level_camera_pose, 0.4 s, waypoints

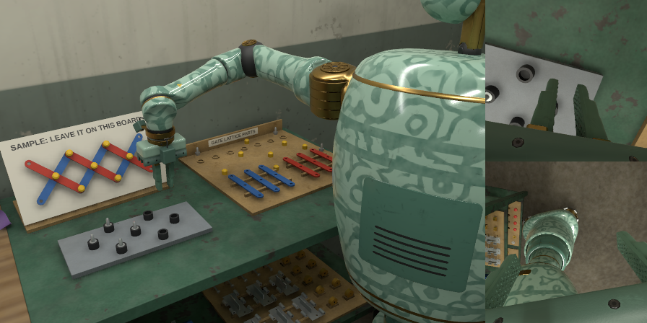R 705 296 908, 0 100 0, 82 0 -57, 110. L -211 540 1032, -4 100 4, 84 1 55, 20. Base. Camera 628, -1 42 91, 100 3 0
R676574477500600500582500443110 L447635508496600504584501555020 B500500500

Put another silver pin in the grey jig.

L463634544492599511583500555020
